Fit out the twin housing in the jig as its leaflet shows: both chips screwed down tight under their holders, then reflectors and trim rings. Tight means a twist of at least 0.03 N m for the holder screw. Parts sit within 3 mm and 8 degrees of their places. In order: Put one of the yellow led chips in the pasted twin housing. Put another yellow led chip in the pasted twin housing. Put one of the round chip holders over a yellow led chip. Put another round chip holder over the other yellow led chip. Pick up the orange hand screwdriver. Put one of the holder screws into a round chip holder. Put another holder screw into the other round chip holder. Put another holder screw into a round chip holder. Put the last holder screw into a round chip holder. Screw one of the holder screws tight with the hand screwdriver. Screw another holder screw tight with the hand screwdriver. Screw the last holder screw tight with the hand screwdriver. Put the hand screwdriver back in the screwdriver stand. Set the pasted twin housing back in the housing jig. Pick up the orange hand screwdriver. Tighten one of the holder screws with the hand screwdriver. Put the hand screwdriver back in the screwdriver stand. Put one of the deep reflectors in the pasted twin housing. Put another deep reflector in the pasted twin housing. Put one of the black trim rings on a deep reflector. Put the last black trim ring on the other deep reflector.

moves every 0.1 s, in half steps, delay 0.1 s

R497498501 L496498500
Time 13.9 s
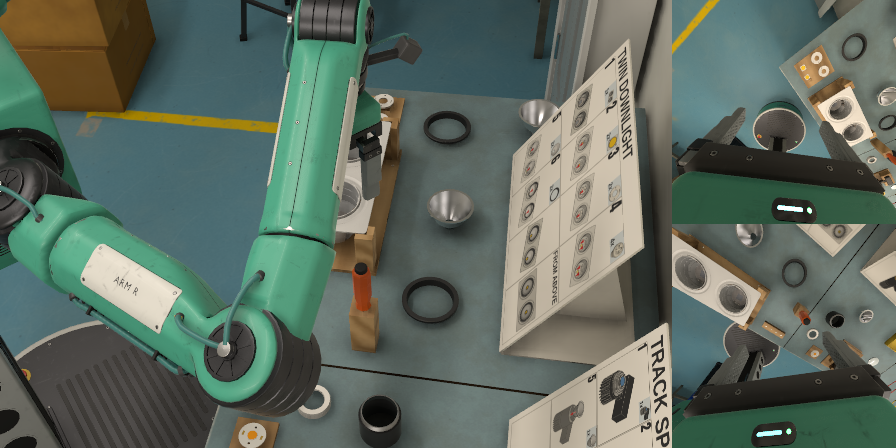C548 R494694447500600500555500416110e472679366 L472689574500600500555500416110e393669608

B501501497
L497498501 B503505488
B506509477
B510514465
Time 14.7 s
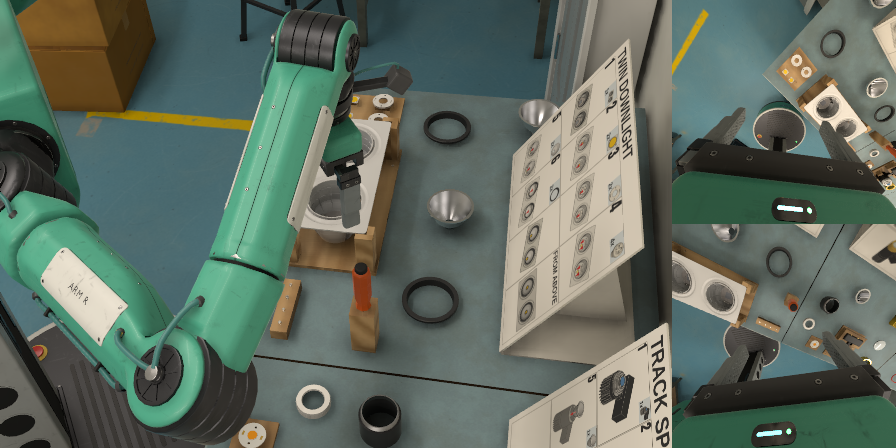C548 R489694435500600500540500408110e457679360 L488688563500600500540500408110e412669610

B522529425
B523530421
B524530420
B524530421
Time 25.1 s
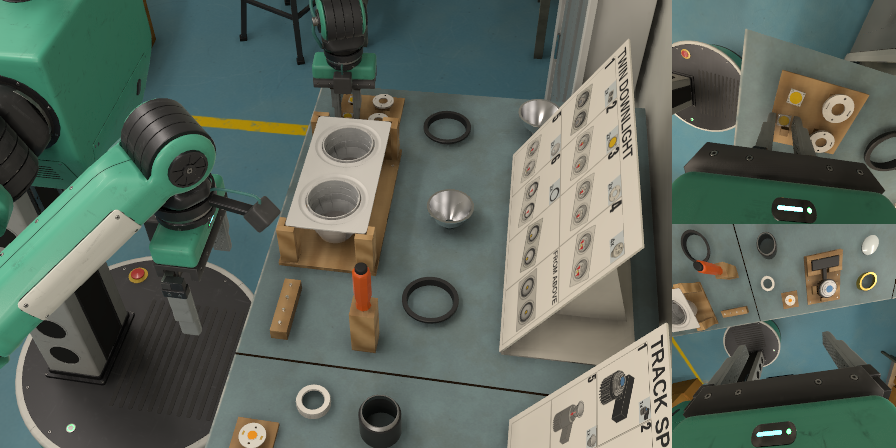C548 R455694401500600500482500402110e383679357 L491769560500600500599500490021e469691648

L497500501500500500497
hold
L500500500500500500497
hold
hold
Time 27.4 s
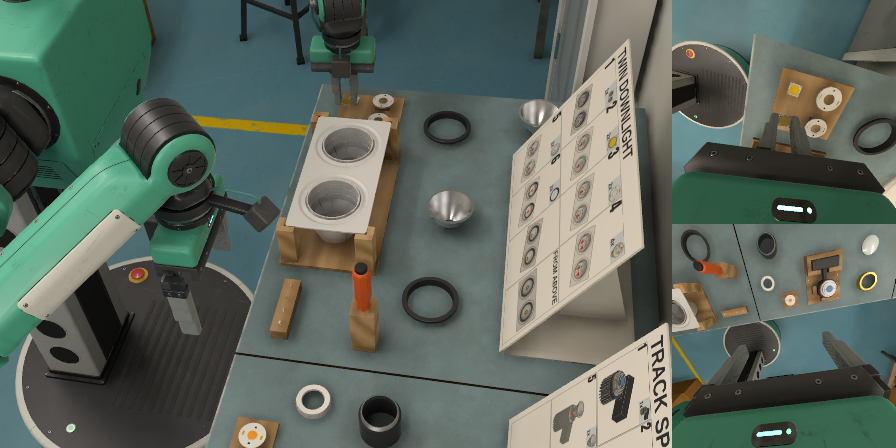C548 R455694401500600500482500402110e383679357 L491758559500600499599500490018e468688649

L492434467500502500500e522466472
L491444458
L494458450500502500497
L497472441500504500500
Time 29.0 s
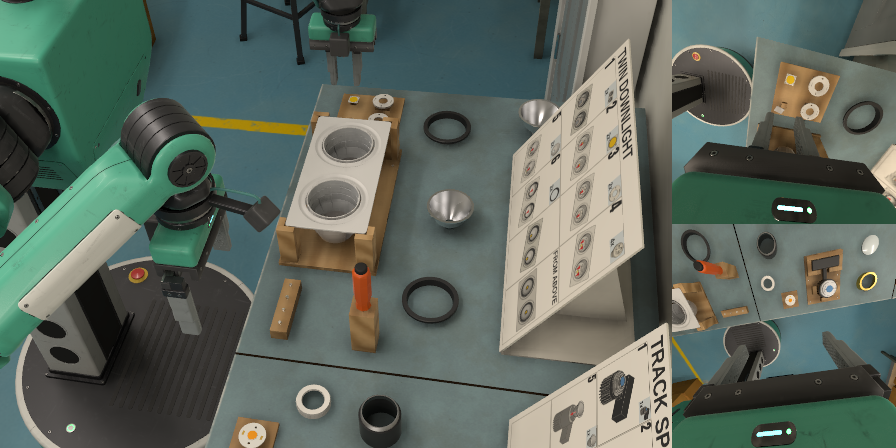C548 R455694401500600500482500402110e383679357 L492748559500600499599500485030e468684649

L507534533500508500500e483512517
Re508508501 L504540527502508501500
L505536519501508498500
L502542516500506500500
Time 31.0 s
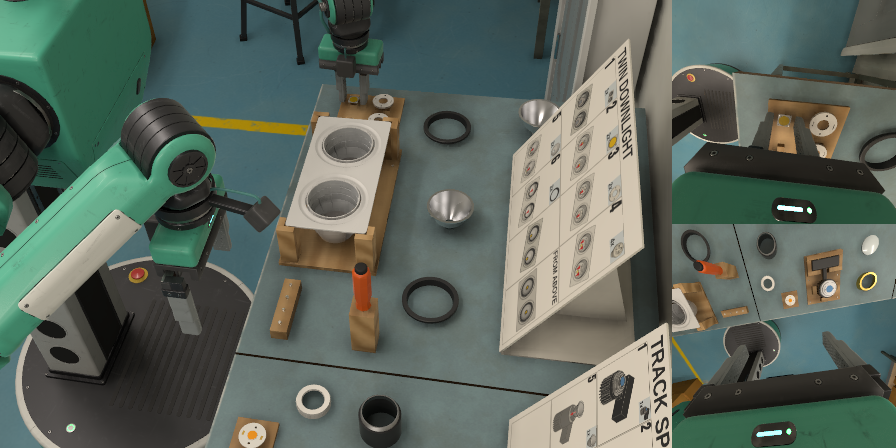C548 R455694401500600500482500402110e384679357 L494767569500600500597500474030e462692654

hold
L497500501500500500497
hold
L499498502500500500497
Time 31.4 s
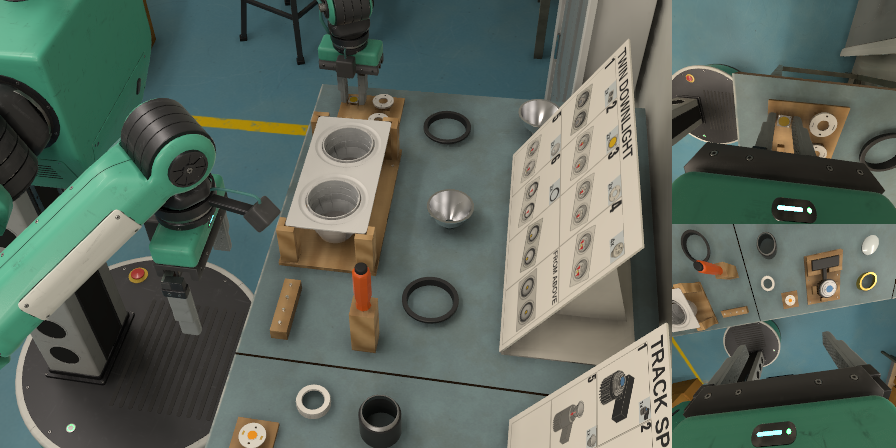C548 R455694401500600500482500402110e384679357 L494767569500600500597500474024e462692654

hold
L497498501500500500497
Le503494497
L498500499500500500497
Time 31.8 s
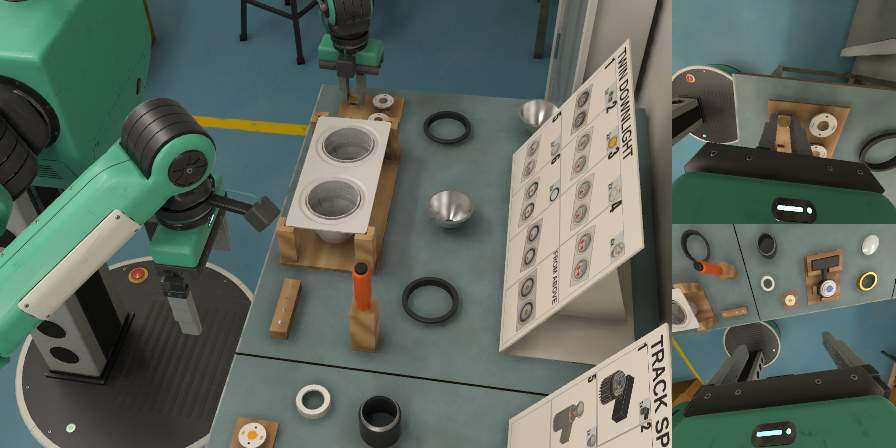C548 R455694401500600500482500402110e384679357 L494767569500600500597500474019e462692654

hold
hold
hold
hold
L499490502e497508503
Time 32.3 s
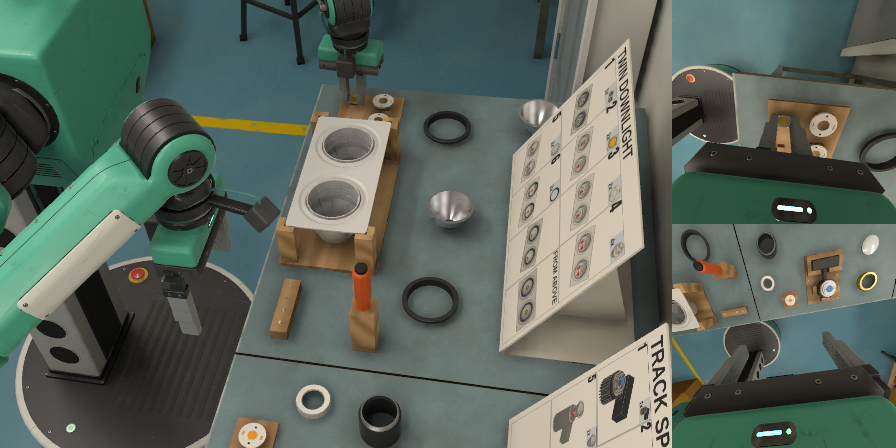C548 R455694401500600500482500402110e383678357 L494767569500600500597500474018e463691654

Re506506502 L499480502
L497474501e497496503
Re506506500 L497470501
L499466497e500480500
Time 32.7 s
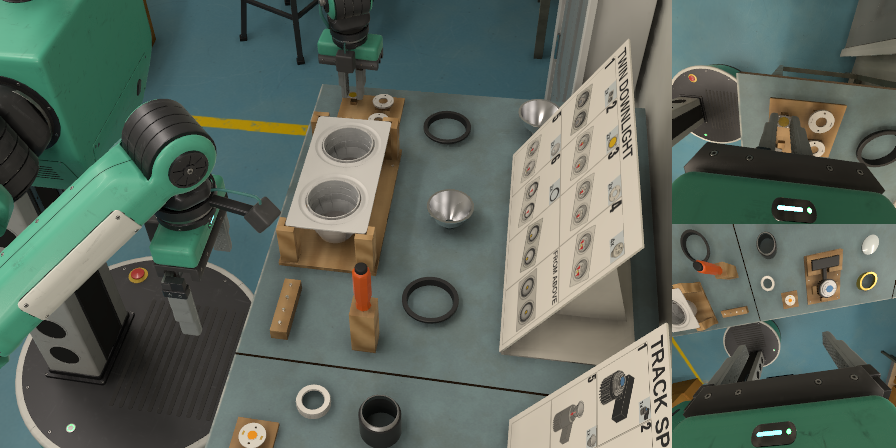C548 R455693401500600500482500402110e383679357 L494763569500600500597500474018e462692655

Re506508502 L496470499
L498462495e504482495
L495464490
L495454479
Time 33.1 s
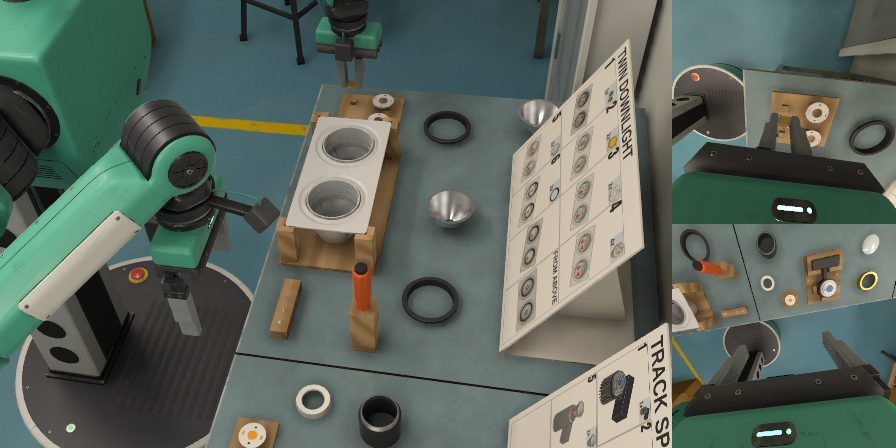C548 R455694401500600500482500402110e383679357 L494756568500600500597500474018e462690655

L491460473
L493460469
L490464464
L493472463500498500500
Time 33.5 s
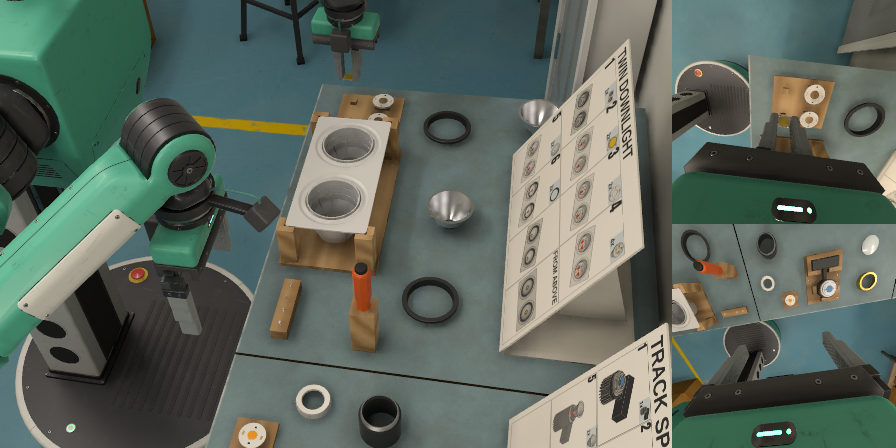C548 R455694401500600500482500402110e383679357 L493748562500600500597500474018e465686652

L494482461e528484468
Re506506502 L494488459
L496488455498498499500
L498488450
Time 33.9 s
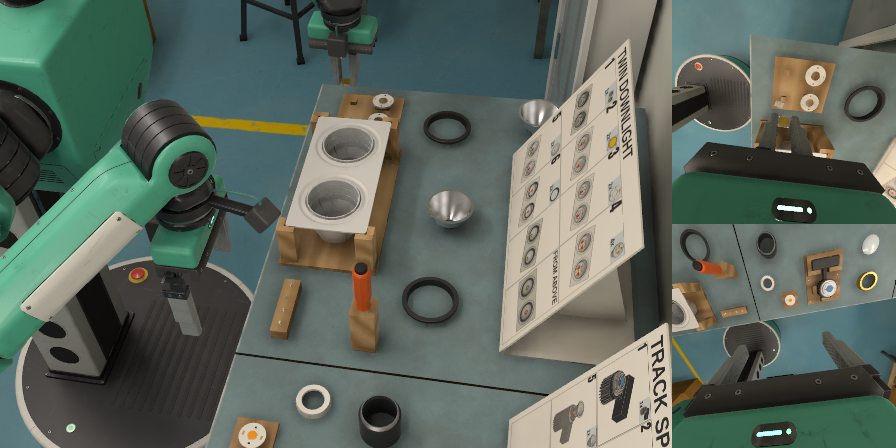C548 R455694401500600500482500402110e384680357 L492744553500600500597500475018e471683645

L497492447
L498492444500498500500
L501494442
L502494441
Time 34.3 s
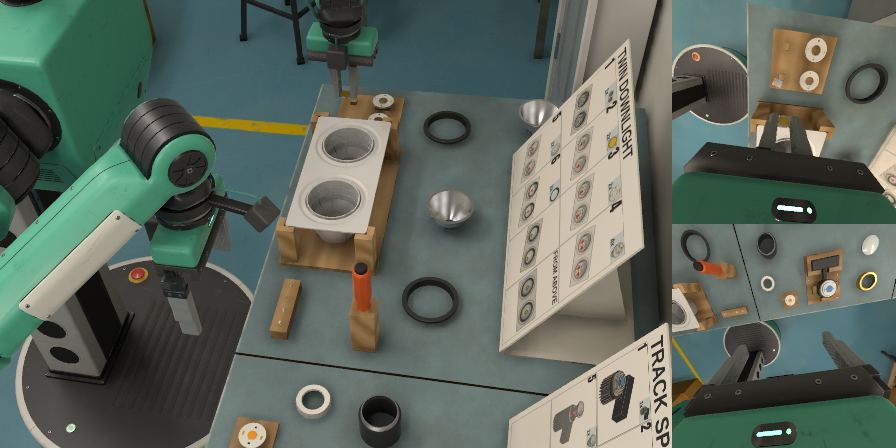C548 R455694401500600500482500402110e384679357 L492743542500600500597500477018e478681635

L500494440
L500496440498498499500
L499496442
L498496444e525492441
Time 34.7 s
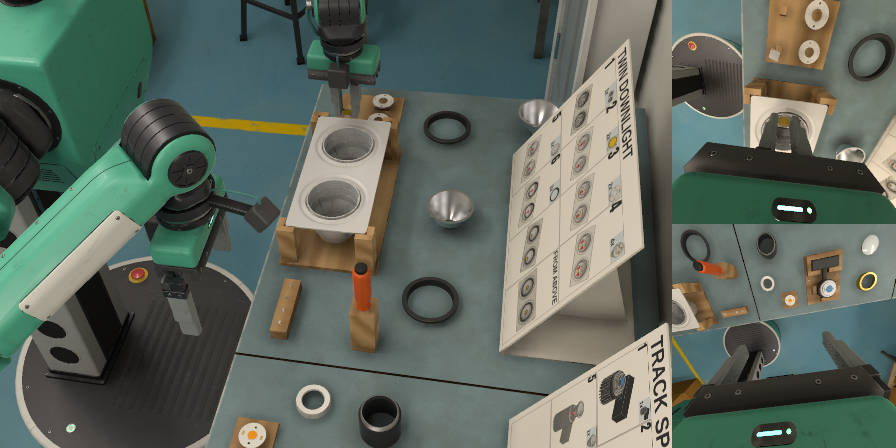C548 R455694401500600500482500402110e384679357 L492742529500600500597500477018e486680623

L496496445500498500500
L493498446
L491500447498498499500
L490500449
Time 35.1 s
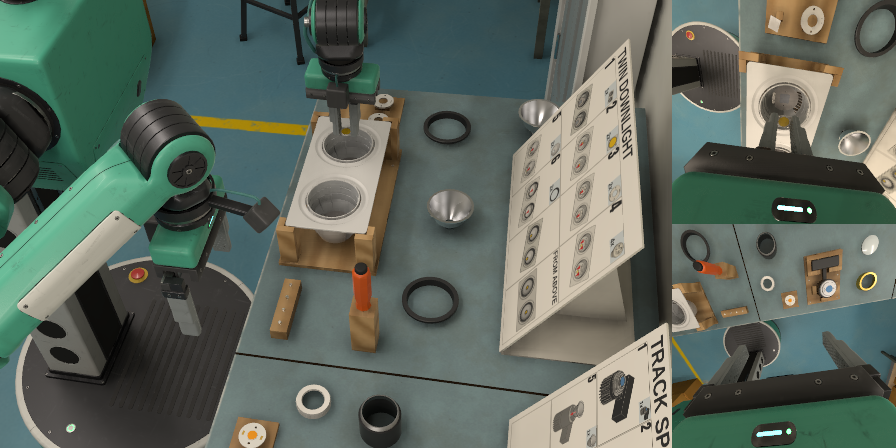C548 R455694401500600500482500402110e383679357 L492742516500600500598500478018e491679611

L489500451
L488500453500498500500
L488502454
L487502456
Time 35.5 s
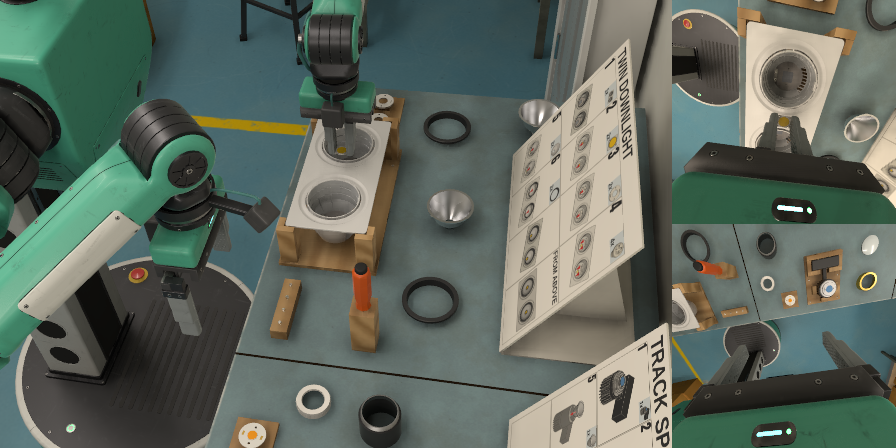C548 R455694401500600500482500402110e383679357 L490742506500600500598500480018e494679600

L488502459
L489504461498498499500
L490504466e505498461
Re506504500 L493504469
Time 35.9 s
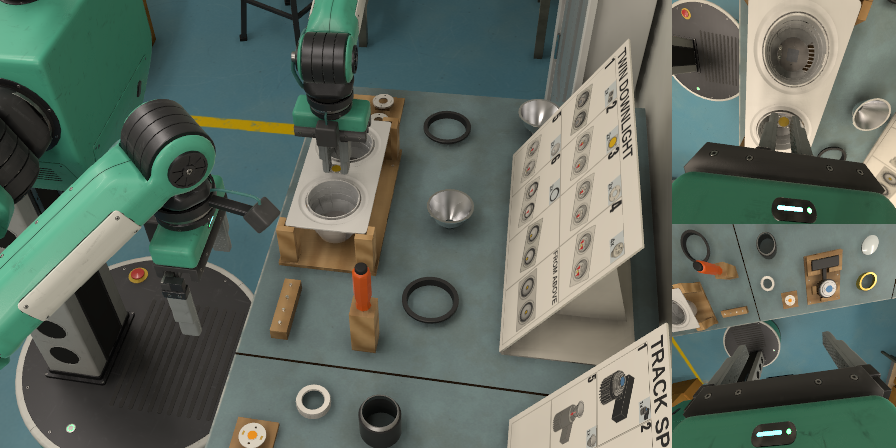C548 R455694401500600500482500402110e383679357 L488743496500600500598500481018e495680590

L494506472
L494512476
L495512479
L494516483
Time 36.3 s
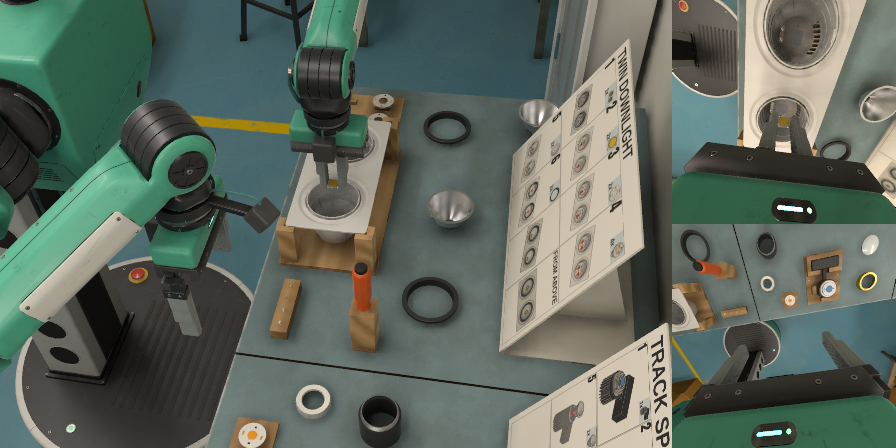C548 R455694400500600500482500402110e384679357 L487745490500600500598500481018e496681583

L495514485
L497508492
hold
hold
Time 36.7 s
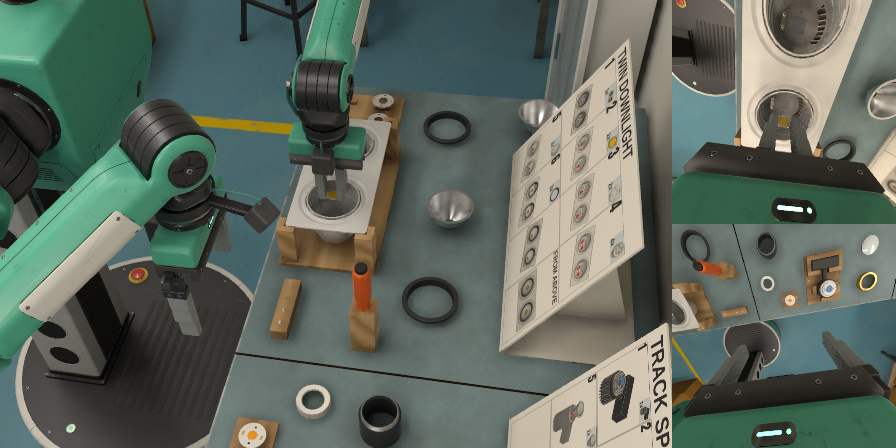C548 R455694401500600500482500402110e384679357 L486748487500600500598499481018e496682580

hold
hold
L499504502
L499510502
L497514503
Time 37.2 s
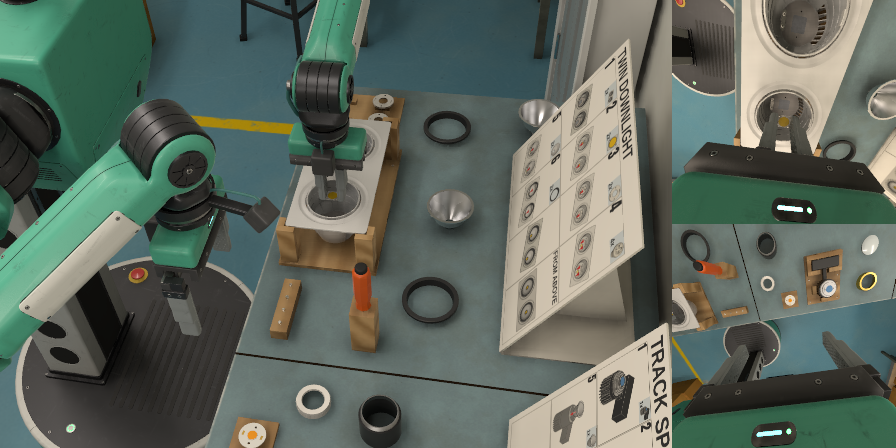C548 R455694401500600500482500402110e384679357 L486748487500600499598499481018e496683580

L497518503
L499520502
L499522502502498501500
L499524502
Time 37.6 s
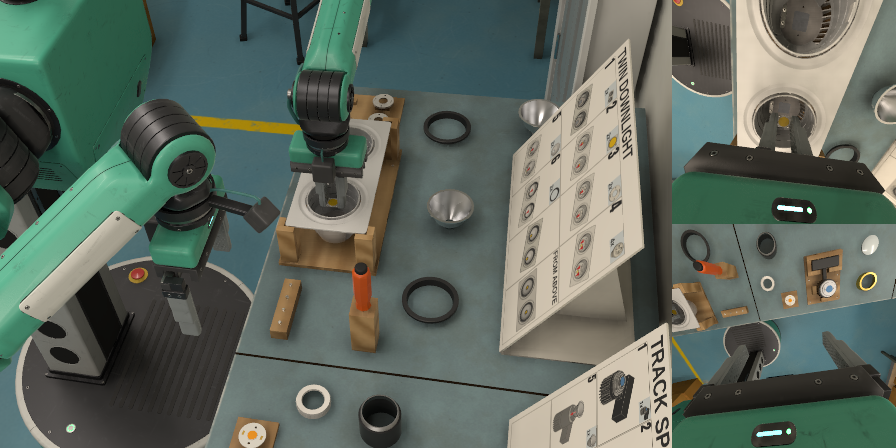C548 R455694401500600500482500402110e384679357 L486753487500600500598499481018e496685580

L499526502
L499524502
L499522504
L497520503
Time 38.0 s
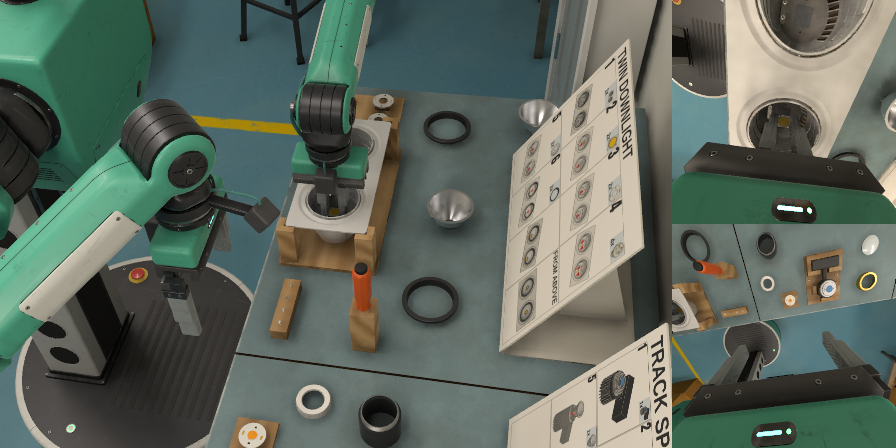C548 R455694401500600500482500402110e384679357 L486758487500600500598500481018e497688579

L497520503
L499516502
L499512502
L499506502
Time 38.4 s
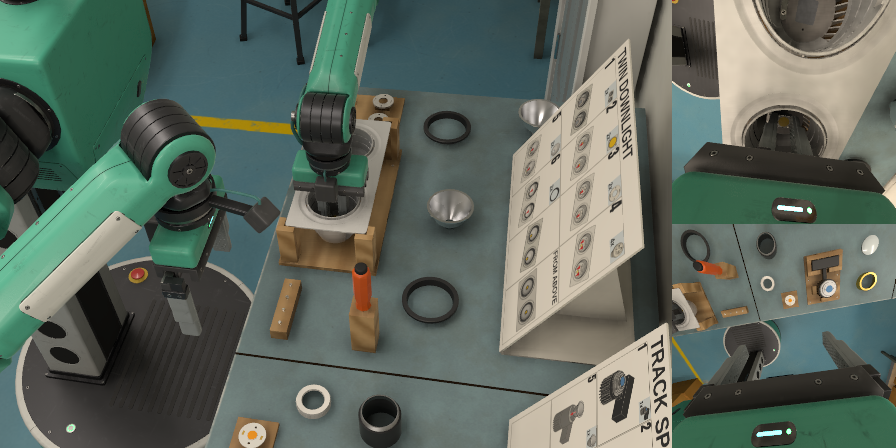C548 R455694401500600500482500402110e384679357 L486762488500600500598500481018e497690578

hold
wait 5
L497498503
hold
hold
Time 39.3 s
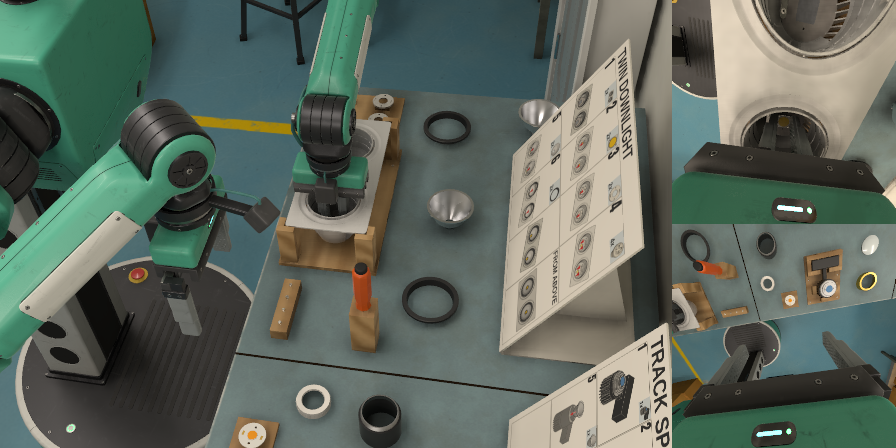C548 R455694401500600500482500402110e384679357 L486763488500600500598500481018e497691578

hold
hold
L501500503
hold
L499500502
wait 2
L500498500
hold
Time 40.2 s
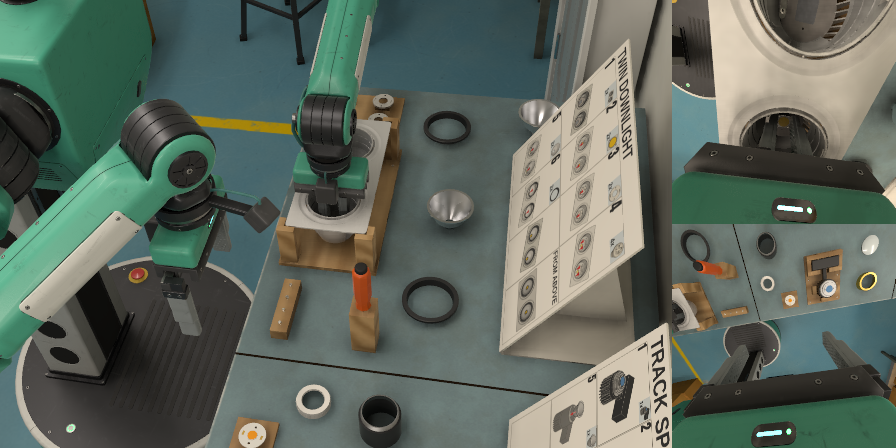C548 R455694401500600500482500402110e384679357 L486763488500600500598500481018e497691579

L497500501
hold
hold
L499498502
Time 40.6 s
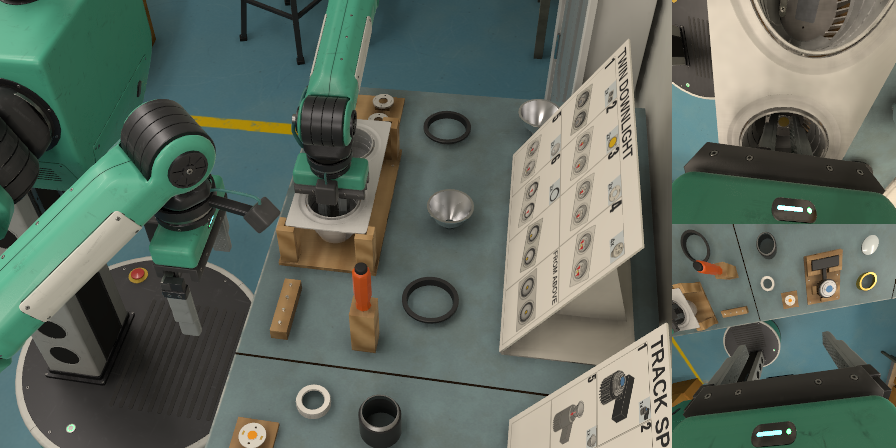C548 R455694401500600500482500402110e384679357 L486763487500600500598500481018e497691578

hold
hold
L499498502500500500503
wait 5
L497496501
Le501492498
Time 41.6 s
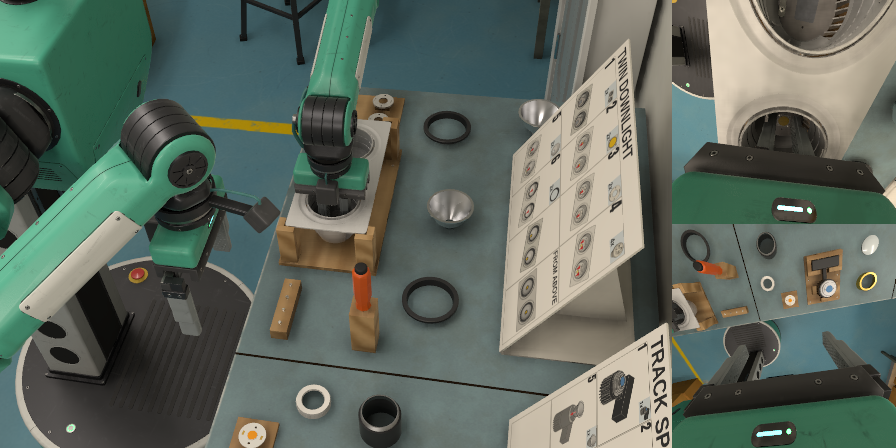C548 R455694401500600500482500402110e384679357 L486763487500600500598500481021e497691578

L499492502
L499488502
L499480504
L499468502
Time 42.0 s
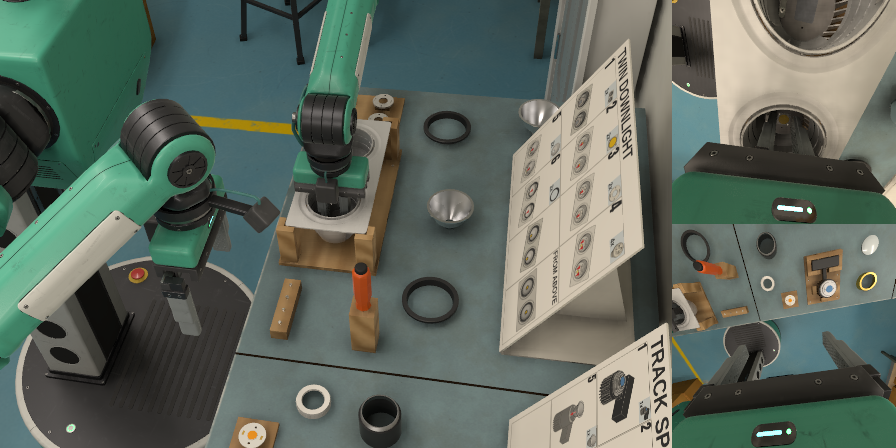C548 R455694401500600500482500402110e383679357 L486762487500600500598500481021e497690578

L499458502
L499454504
L498450506
L500446511
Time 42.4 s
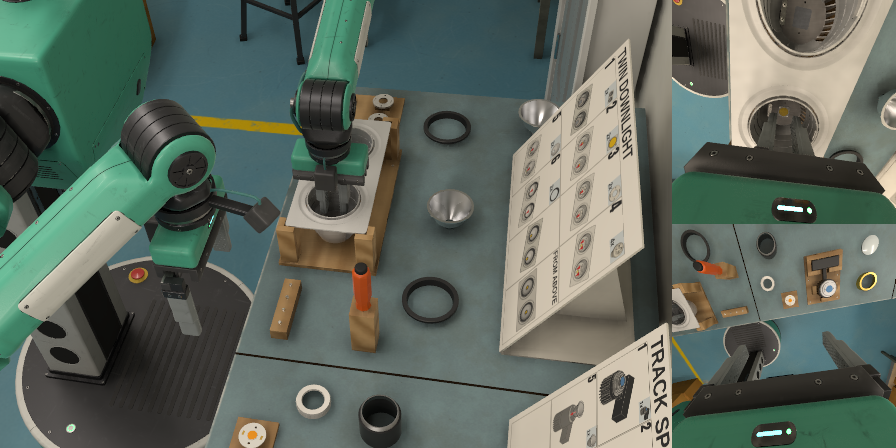C548 R455694401500600500482500402110e383679357 L486755487500600500598500481021e497685579

L502444527
L507448543
L509462555
L510478562498502499500
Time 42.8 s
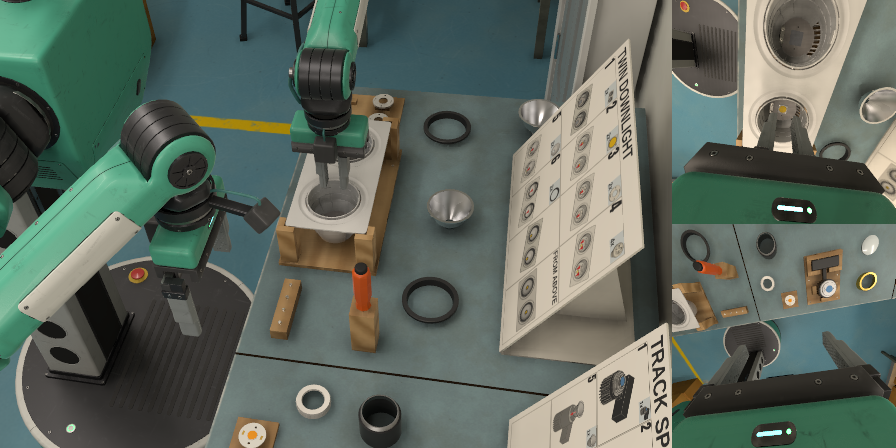C548 R455694401500600500482500402110e383679357 L487743492500600500598500481021e496680585

L512488567490504503500
L514492570483506506500
L513494576477508508500
L514494579475510509500
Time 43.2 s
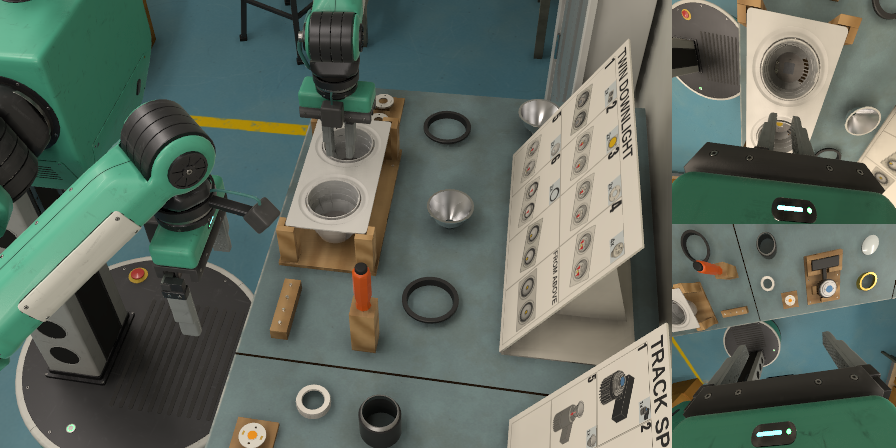C548 R455694401500600500482500402110e383679357 L490740506498600494598500479021e493681602

L511496577475510509500
L506496578475510509500
L497500580475510509500e437528611
Re506504500 L491504584473510509500
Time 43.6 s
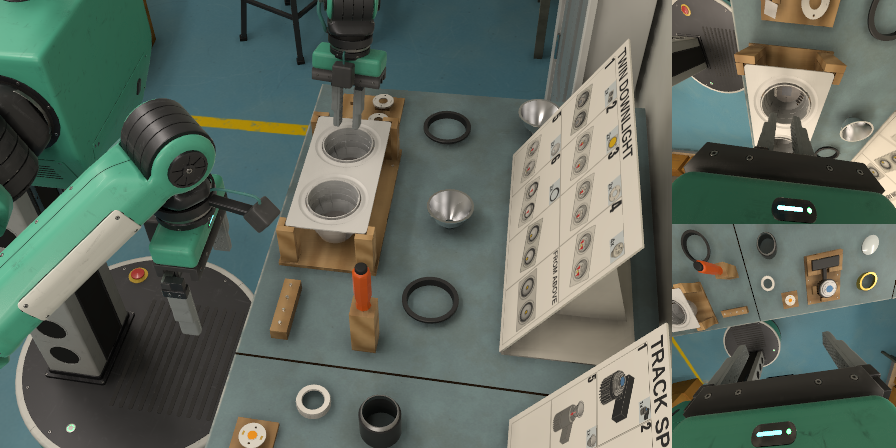C548 R455694401500600500482500402110e383679357 L492739522491596475596502471021e484688628

L485510587475510509500
L484514586475510509500
L484522575475510509500
L487520560477510508500
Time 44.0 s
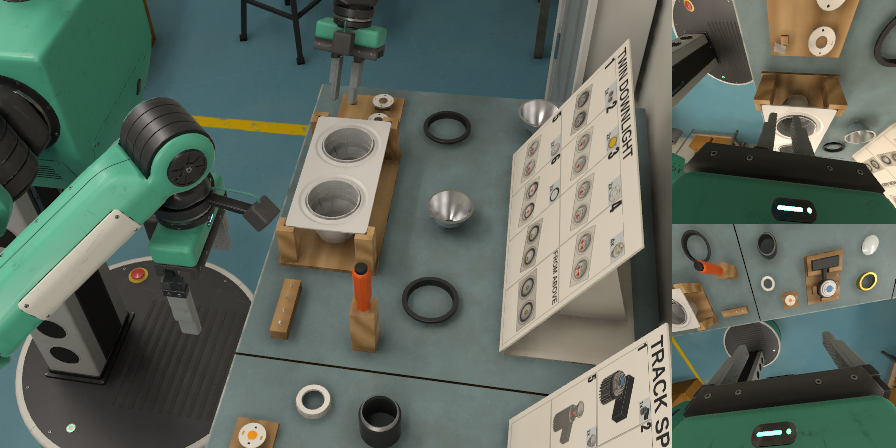C548 R455693401500600500482500402110e384679357 L490742540482589459593502464021e467693650

L493522540478508506500
L496528526480508507500
L498536516480508507500
L498542510483508506500
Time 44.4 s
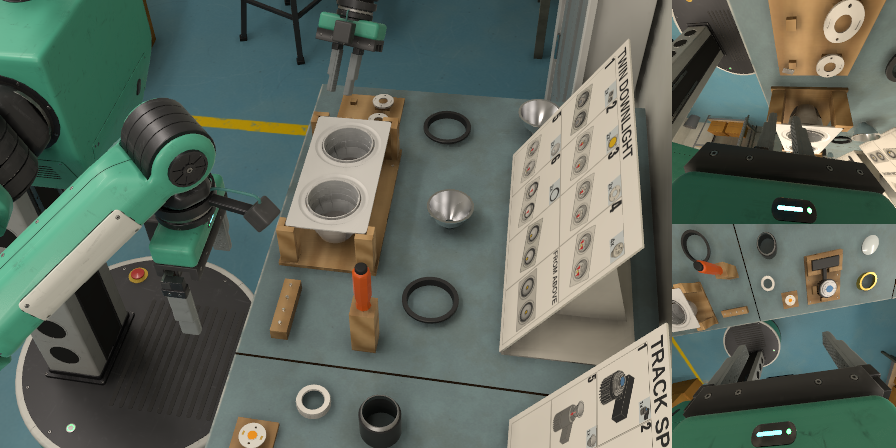C548 R455694401500600500482500402110e384679357 L488747549475580446591500458021e455698660

L497548507490504505500
L498550506
L499546504
L499540504500500500500
